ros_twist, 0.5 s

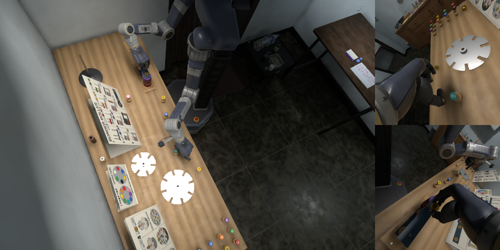R 364 99 168, 0 -1 -100, -64 77 -1, 16, tips 15 30 125, 24 62 126, 6 61 125, -10 43 56, -22 42 51. L 153 651 111, 0 0 -100, 64 -77 0, 28, tips 16 -17 107, 16 -77 108, 6 -43 74, -10 -40 66, -21 -39 59. Base. Camera 304 948 1393, -14 -34 -93, -99 6 13

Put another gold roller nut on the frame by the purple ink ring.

right_twist: {linear: {x: 0.003, y: 0.000, z: -0.018}, angular: {x: 0.00, y: 0.00, z: 0.00}}
right_gripper: {position: 0.001}
right_thumb: {thumb_x: 0.000, thumb_y: 0.000, thumb_z: 0.000}
right_index: {index_x: 0.000, index_y: 0.000, index_z: 0.000}
right_middle: {middle_x: 0.000, middle_y: 0.000, middle_z: 0.000}
right_ring: {ring_x: 0.000, ring_y: 0.000, ring_z: 0.000}
right_little: {little_x: 0.000, little_y: 0.000, little_z: 0.000}
left_twist: {linear: {x: 0.000, y: 0.000, z: 0.000}, angular: {x: 0.00, y: 0.00, z: 0.00}}
left_gripper: {position: 0.028}
left_thumb: {thumb_x: 0.000, thumb_y: 0.000, thumb_z: 0.000}
left_index: {index_x: 0.000, index_y: 0.000, index_z: 0.000}
left_middle: {middle_x: 0.000, middle_y: 0.000, middle_z: 0.000}
left_ring: {ring_x: 0.000, ring_y: 0.000, ring_z: 0.000}
left_little: {little_x: 0.000, little_y: 0.000, little_z: 0.000}
cmd_vel: {linear: {x: 0.000, y: 0.000}, angular: {z: 0.000}}
